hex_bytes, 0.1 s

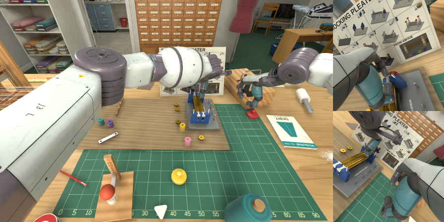R 359 422 544, 0 100 0, -18 0 98, 18, tips 24 31 134, 25 85 135, 8 54 92. L 180 502 715, 0 100 0, 23 0 -97, 10, tips 24 -36 133, 26 -78 135, 9 -55 81. Base. Head 0 41. Camera 585, 0 66 75, 100 0 0

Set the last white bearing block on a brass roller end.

800800800800800800D91800800800800800800800800800800800800800800800E81800800800800800800800805811800800800800800
